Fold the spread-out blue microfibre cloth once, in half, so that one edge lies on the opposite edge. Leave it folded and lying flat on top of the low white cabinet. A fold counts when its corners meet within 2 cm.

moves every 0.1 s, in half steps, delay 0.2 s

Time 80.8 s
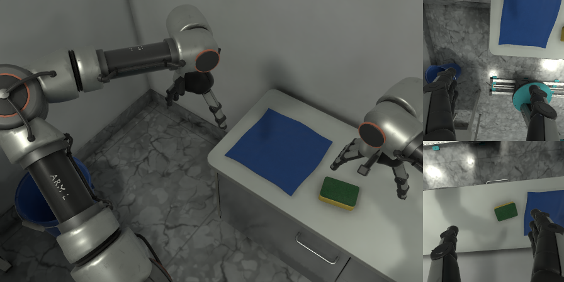C553 R579689369500600500422500563126t500425645i523574647m500574647r477574647e615644291 L483678411500600500578500438126t500576645i523426647m500426647r477426647e415612359

hold
Li500498499r500498499
Li500490495r500490495
Li500486493r500486493
Li500480489r500480489
Li500485491r500485491
Li500487491r500487491
Li500491493r500491493
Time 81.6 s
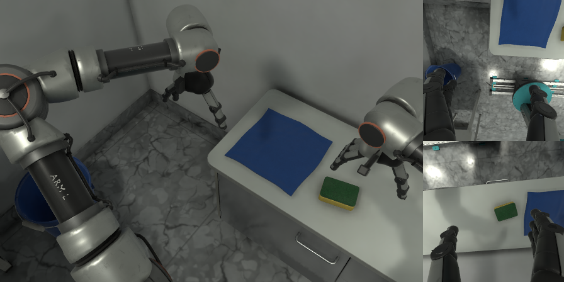C553 R579689369500600500422500563126t500425645i523574647m500574647r477574647e615644291 L483678411500600500578500437126t500576645i523406636m500426647r477406636e415612359

hold
hold
Ri500503499r500503499
Ri500511495r500511495
Ri500517491r500517491
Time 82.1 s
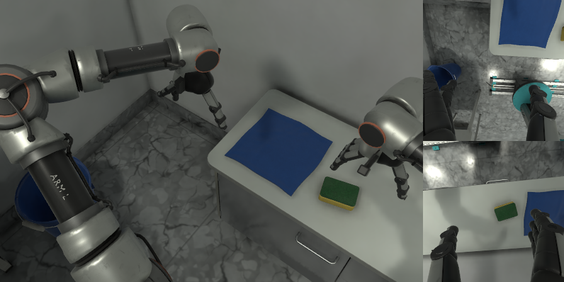C553 R579689369500600500422500563126t500425645i523574647m500574647r477574647e615644291 L483678411500600500578500437126t500576645i523398630m500426647r477398630e415612359

Ri500521487r500521487
Ri500516489r500516489
Ri500511492r500511492
Ri500507495r500507495
hold
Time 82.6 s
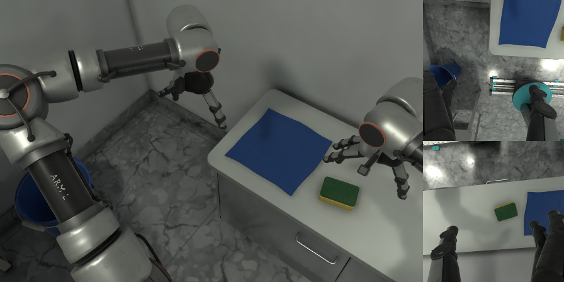C553 R579689369500600500422500563126t500424645i523598633m500574647r477598633e615644291 L483678411500600500578500437126t500576645i523398630m500426647r477398630e415612359

Ri500502498r500502498
B500504500
Ri500501499r500501499 B500513500
Ri500502498r500502498 B499526500
B499539500
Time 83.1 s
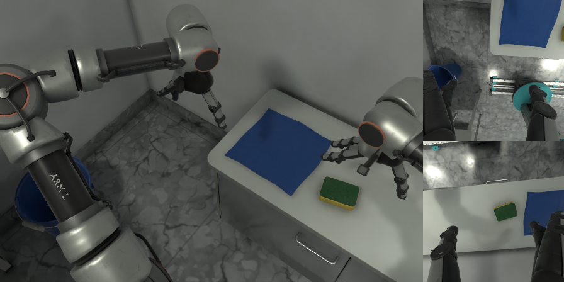C553 R578689370500600500422500563126t500424645i523599632m500574647r477599632e613644293 L481677412500600500578500437126t500576645i523398630m500426647r477398630e413612361

Ri500504496r500504496 B500549500
Ri500504496r500504496 B499556499
B498561499
B499563499
B499561500
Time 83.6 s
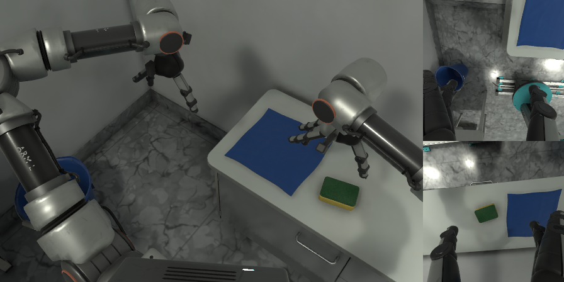C553 R556689386500600500422500563126t500424645i523600632m500574647r477600632e591644309 L460678429500600500578500437126t500576645i523398630m500426647r477398630e392612378

B499557500
B499550500
B499540499
B500529499
B500517500
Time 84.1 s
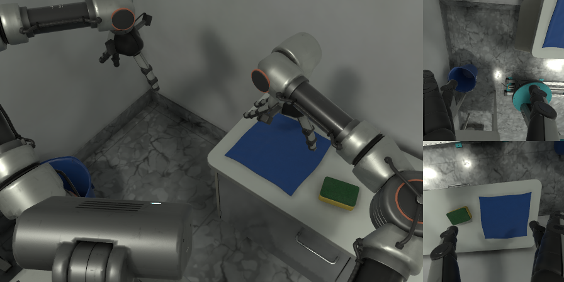C553 R532689405500600500422500563126t500424645i523600632m500574647r477600632e568644327 L437678447501600500578499437126t500576645i523398630m500426647r477398630e369612396

hold
hold
hold
hold
hold
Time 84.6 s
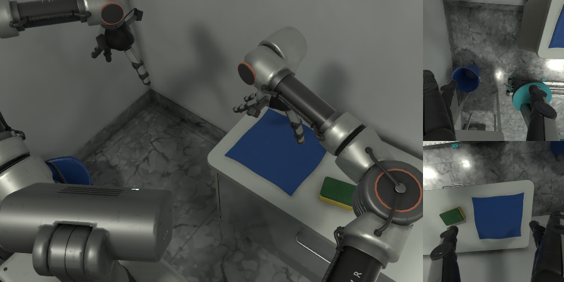C553 R530689407500600500422500563126t500424645i523600632m500574647r477600632e565644330 L434677450500600500578500437126t500576645i523398630m500426647r477398630e365612398

hold
hold
hold
L498500500
L492500501500502500500
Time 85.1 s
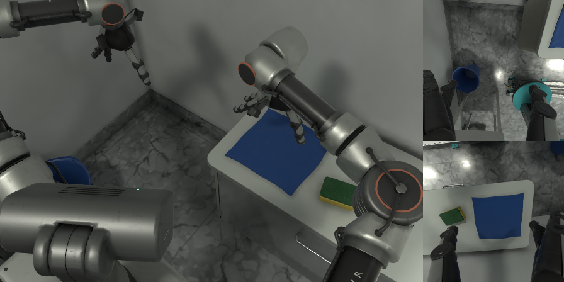C553 R530689407500600500422500563126t500424645i523600632m500574647r477600632e565644330 L434678450500600500578500437126t500576645i523398630m500426647r477398630e365612398

L484500502500504498500
L474498505500504498500e479508490
L464500506500506498500e474508487
L458502505500510496500e466516484
L452504504502512496500e460524483
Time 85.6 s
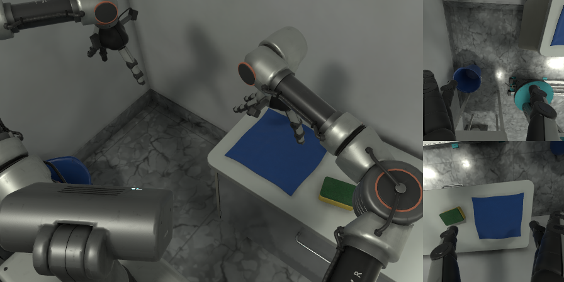C553 R530689407500600500422500563126t500424645i523600632m500574647r477600632e565644330 L428677451502600500576498434126t500576645i523398630m500426647r477398630e361614397

L448508504499514494500e456530481
L446512502499518494500e456534483
L448520500499522494500e454542483
L451526496497526492500e454550485
L457532493497528490500
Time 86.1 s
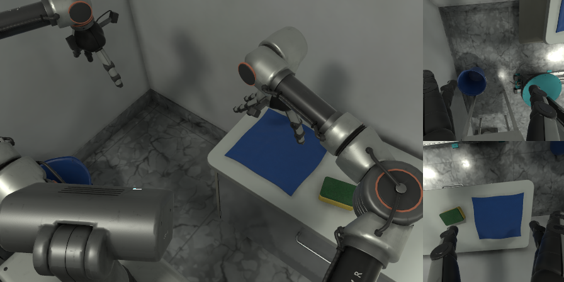C553 R530689407500600500422500563126t500424645i523600632m500574647r477600632e565644330 L413681451509600498562493422126t500576645i523398630m500426647r477398630e348624392

L467538494497532488500e463562492
L479544492499538488500e470570501
L491546491499542488500e477572507
L503546490499548488500e485574514
L517546490501552488500e494576521
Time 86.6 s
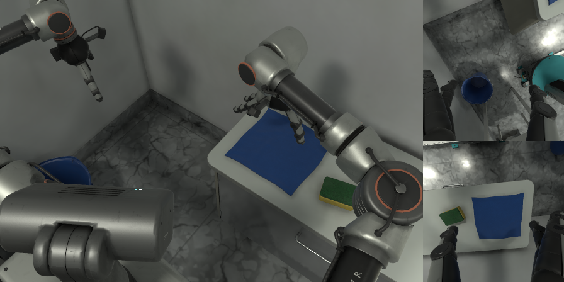C553 R530689407500600500422500563126t500424645i523600632m500574647r477600632e565644330 L407691449519598492534486407126t500576645i523398630m500426647r477398630e339642391

L533544490503554488500e505576530
L543538491505558489500e514570535
L553532490507562489500e522556538
L561524491509562489500
L565516490509562491500
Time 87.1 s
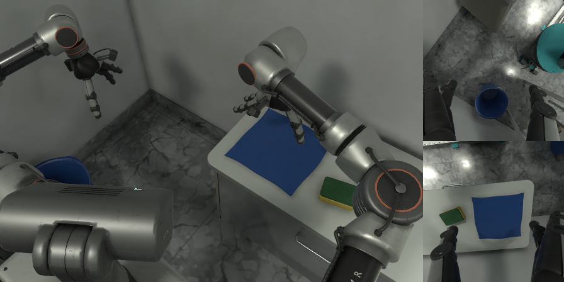C553 R530689407500600500422500563126t500424645i523600632m500574647r477600632e565644330 L417702446523596484479489403126t500576645i523398630m500426647r477398630e341660398

Re500502500 L568508492511564495500e546530547
L568502492514564496500e548516547
Re500500500 L572492492518566498500e552504546
Re500502500 L566488492516562500500e551496540
L556482494516556500500e549488537
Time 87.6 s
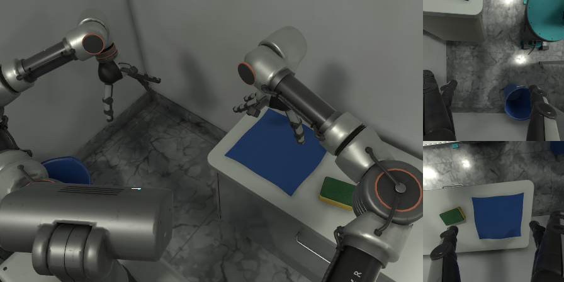C553 R530689407500600500422500563126t500424645i523600632m500574647r477600632e565644330 L435704444517597483427501432126t500576645i523398630m500426647r477398630e353667411

Re500498500 L550480494514552502500e544482531
L542478495515546504500e541478525
L536476496515542506500e535476520
L532478496515538506500e534474518
L526480497513532507500e530476515
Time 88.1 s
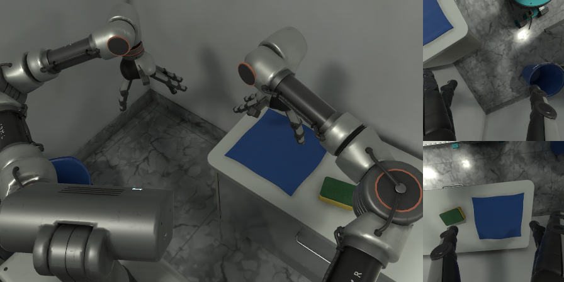C553 R530689407500600500422500563126t500424645i523600632m500574647r477600632e565644330 L447698443507599491404505474126t500576645i523398630m500426647r477398630e365662419

L520482500511526507500e525476511
L514484500509520505500e519480508
L510488499506516503500e513484505
L506492499502510502500
L504496500502504502500
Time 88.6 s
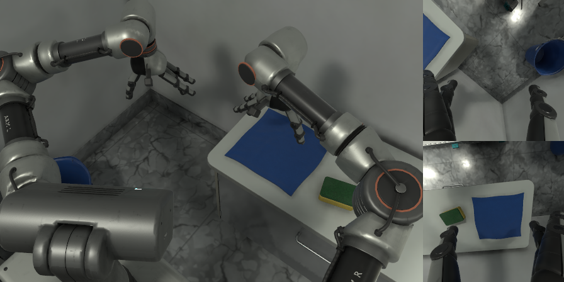C553 R530689407500600500422500563126t500424645i523600632m500574647r477600632e565644330 L452693442501600499400501498126t500576645i523398630m500426647r477398630e371656421

hold
L500500500500500500500
hold
hold
R504506496500492500500t500505500i500503497m500495500r500503497 L508504497500514500500t500495500m500505500
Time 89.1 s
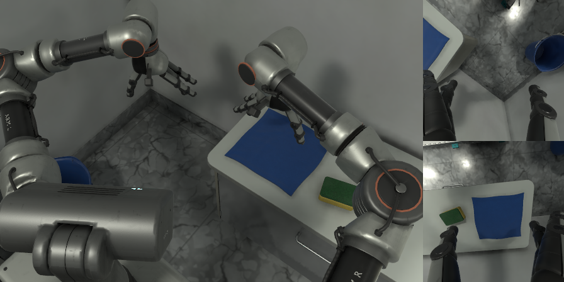C553 R530689407500600500422500563126t500424645i523600632m500574647r477600632e565644330 L453693442500600500400500500126t500576645i523398630m500426647r477398630e372656422

R507510491500482500500t500510500m500490500 L517508492500526500500t500489500m500511500
R511516487500476500500t500511500m500489500 L527510489500534500500t500489500m500512500
R510520485500474500500t500510499m500489499 L533512488500536500500t500490499m500511499
R512520484500474500500t500508499m500489499 L535514488500538500500t500492500m500511500
R512520484500474500500t500507500m500489500 L533516488500538500500t500493500m500512500
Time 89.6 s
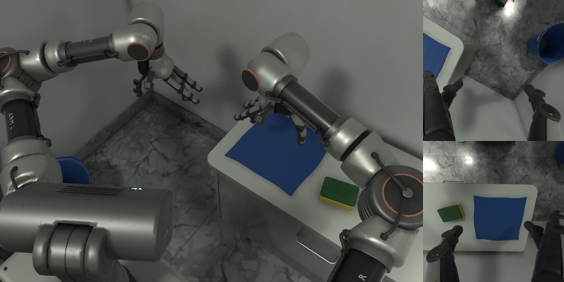C553 R531693404500600500413500549107t500436645i523599632m500561647r477599632e569646328 L458695440500600500403500523107t500564645i523398630m500439647r477398630e376656424

R510520485500474500500t500506500m500488500 L533516486500538500500t500494500m500512500
R510520485500474498500t500507500m500487500 L533514486502538500500t500494499m500512500e527496509
R510520485500474498500t500508500m500488500 L533514488502538500500t500493499m500512500
R512522482500474500500t500508500m500489500 L533516488500536500500t500492500m500510500
R512524484500474500500t500509500m500495500 L533518486500536500500t500491500m500505500
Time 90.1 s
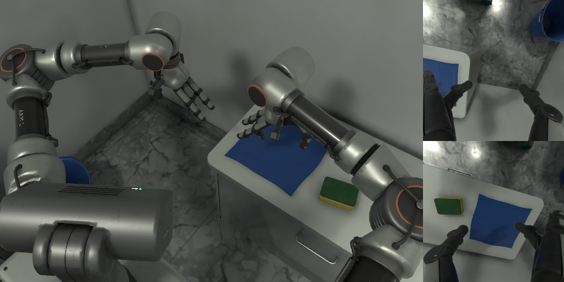C553 R534698400501600500404501526079t500445645i523599632m500543646r477599632e574650325 L467699437500600501418499557080t500555645i523398630m500457647r477398630e383656426

R513522486500474500500t500509500m500496500e516508486 L531516488500538500500t500490500m500504500
R508522485500474500500t500510500 L531516488500538498500t500490500m500502500
R508522485500474500500t500509500 L531518488500538498500t500491500
R511524487498474500500t500500499m500494500 L533518486500538500500t500499500m500506499
R511524487498474500500t500511498i500501499m500479495r500501499 L533518488500538500500t500489499i500501501m500521496r500501501
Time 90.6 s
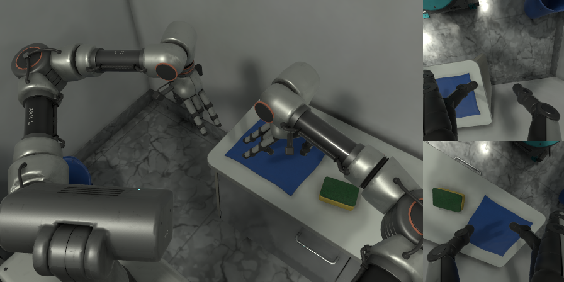C553 R537704396501600501400501501061t500457645i523599632m500536647r477599632e579654321 L476704433500600501443500582061t500542645i523398630m500463647r477398630e391659429

R509522487500474498500t500504500i500504497m500501500r500504497 L531520488502538500500t500496500i500499499m500499500r500499499
R509524489502474498500i500503498r500503498 L529520489502536500500t500497500e529500505
R509526489500474500500i500504496r500504496 L529520489500536500500
R509526489500474500500 L529520489500538500500i500498498r500498498
R507524489500474500500i500503497r500503497 L529524489500538500500
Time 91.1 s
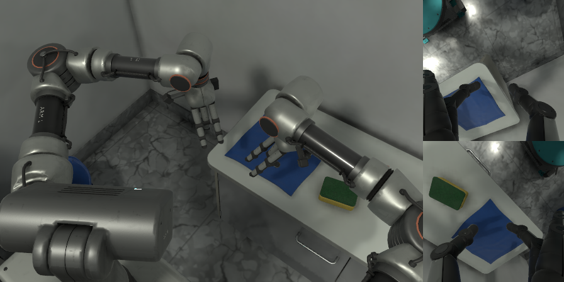C553 R540711393501600501403501476054t500462645i523601631m500534646r477601631e582659318 L484709430500600501476499597054t500537645i523399631m500466646r477399631e399660430

R507526489500474500500 L529524489500538498500
R507526491500474500500i500504496r500504496 L527526489500538498500
R507526491500474500500i500504496r500504496 L525526489502538500500
R505528493500474500500 L523528489502538500500
R503528494500474500500 L523530491500538500500
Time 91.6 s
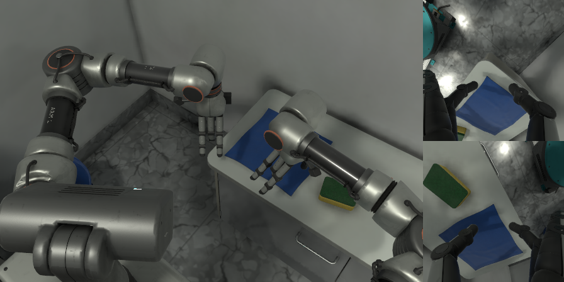C553 R542718390501600501412501453056t500462645i523600632m500536647r477600632e585663315 L492716427501600501512499599056t500537645i523399631m500464646r477399631e406664431

R504526496500474498500 L521532493500536500500
R504528496500474498500 L515532494500536500500
R502526496500474500500e504506496 L511530495500538500500
R502522498500474500500 L508528497502538498500
R502516500500476500500 L504522498502532498500e502504500
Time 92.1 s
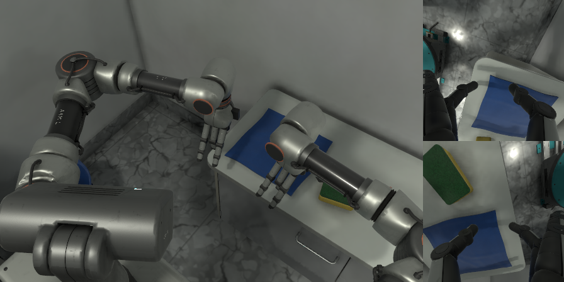C553 R543726388501600501428502430056t500462645i523600632m500536647r477600632e586667314 L497725425501600501550499587056t500537645i523399631m500464646r477399631e411668431

R500512500500482500500 L502516500500526500500
R500506500502490500500 L500508500500516500500
hold
R500500500500500500500 L500500500
hold
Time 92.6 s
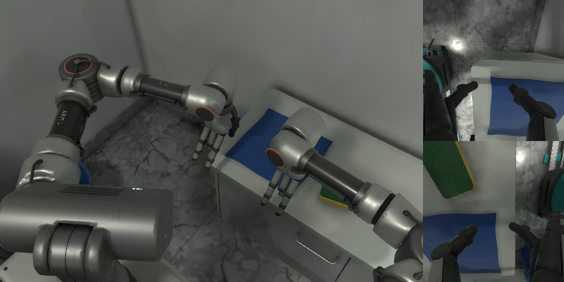C553 R543728388501600502437502422056t500462645i523600632m500536647r477600632e586668313 L498728424501600501564498577056t500537645i523399631m500464646r477399631e411669431

hold
hold
R503514512 L516512500
R509530523 L532528502
R509540525 L534538502
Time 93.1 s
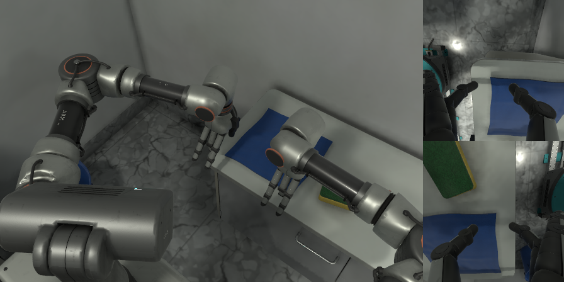C553 R543729389501600502437502423056t500462645i523600632m500536647r477600632e586669314 L499729425501600501563498577056t500537645i523399631m500464646r477399631e412670431

R506540517 L528540501
R503534510 L518536500
R503530506 L508532501
R500524502 L504524502
R500516500 L502518500
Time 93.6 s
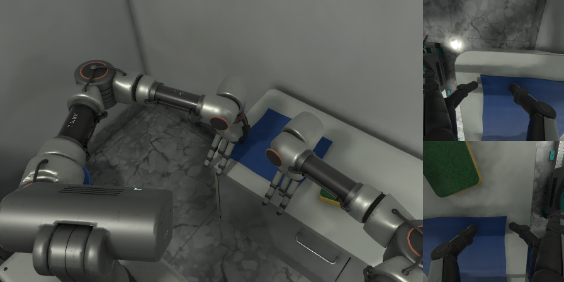C553 R545739394501600501437502423056t500462645i523600632m500536647r477600632e583674317 L506739425501600501563498577056t500537645i523399631m500464646r477399631e419675431

R500514500 Lt500501500
L500514500
hold
Lt500502500m500501501
R500512500t500503500i500503497m500498501r500503497 Lt500498500i500498498m500502501r500498498
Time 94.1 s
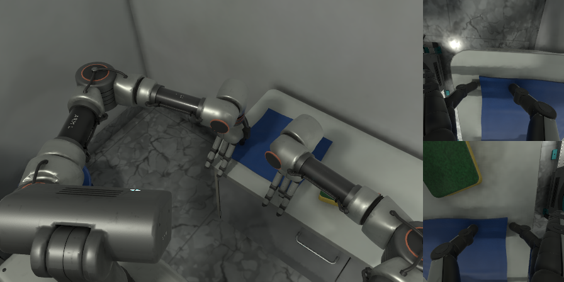C553 R545740394502600502437503423055t500463645i523600632m500536646r477600632e583675317 L506740425502600502563498577056t500537645i523399631m500464646r477399631e419676430

R500508500t500505500m500495501 L500508500t500496500m500505501
R500504500 L500504500
Rt500505500 L500504500t500495500
Rt500505500m500495500 Lt500495500m500505500
Rt500505500m500495500 Lm500505500
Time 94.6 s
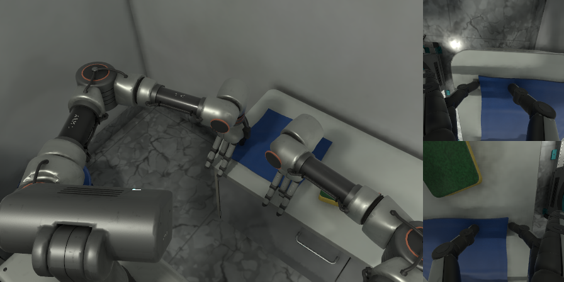C553 R545740394501600502437502423050t500465645i523599632m500534647r477599632e583675317 L506740425501600501563498577051t500535645i523400631m500466647r477400631e419676430

Rt500505500m500495500 Lt500495500m500505500
Rt500505500m500495500 Lm500505500
Rt500506500m500495500 L498504500t500495500m500505500
Rm500495500 Lm500505500
Rt500506500m500495500 Lt500495500m500505500
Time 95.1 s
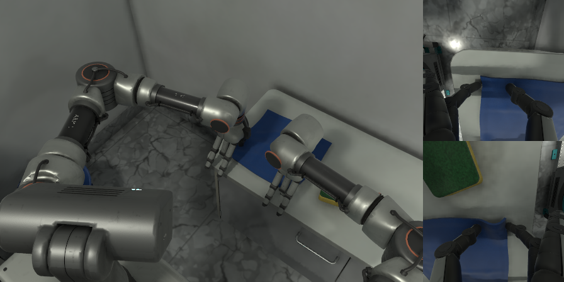C553 R545740394502600502437503423040t500470645i523599632m500528647r477599632e583675317 L506740425502600502563498577041t500530645i523400631m500471647r477400631e419676430

R500504498t500506500m500495500 Lt500495500m500505500
Rt500506500m500495500 Lm500505500
Rt500506500m500495500 Lt500495500m500505500
Rt500506500m500495500 Lm500505500
Rt500506500m500495500 Lt500495500m500505500
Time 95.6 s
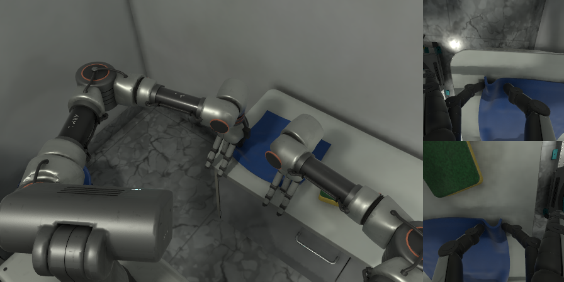C553 R545740394502600502437503423026t500476645i523599632m500520647r477599632e583675316 L506740425502600502563497577028t500525645i523400631m500479647r477400631e419676430

Rt500506500m500495500 Lm500505500
Rt500506500m500494500 Lt500495500m500505500
Rt500506500m500494500 Lm500505500
Rt500506500m500494500 Lt500495500m500505500
Rt500506500m500494500 Lm500505500
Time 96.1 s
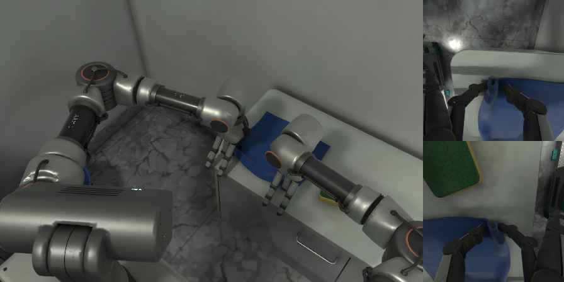C553 R545739394502600502437503423011t500483645i523599632m500512647r477599632e583675316 L506739425502600502563497577017t500520645i523400631m500486647r477400631e419676430

Rt500506500m500494500 Lt500495500m500505500
Rt500506499m500494499 Lm500505500
R498506498t500501499m500493499 L498504500t500495500m500505500
Rm500493499 Lt500495500m500506500
Rt500505498m500495497 Lt500495500m500506500
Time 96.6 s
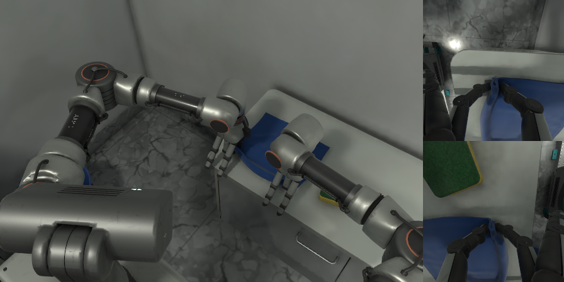C553 R545739394502600502437503423004t500486646i523599632m500508648r477599632e583674316 L506739425502600502563497577007t500516645i523400631m500492647r477400631e419675430

Rt500512496i500501499m500487493r500501499 Lt500499500m500507499
Rt500517493i500498502m500479488r500498502 Lt500494498i500498498m500509496r500498498
Rt500519492i500495504m500475486r500495504 Lt500487495i500501501m500518490r500501501
Rt500518492i500494504r500494504 Lt500482492i500504504m500526485r500504504
Ri500494504r500494504 Lt500482492i500507505m500526485r500507505
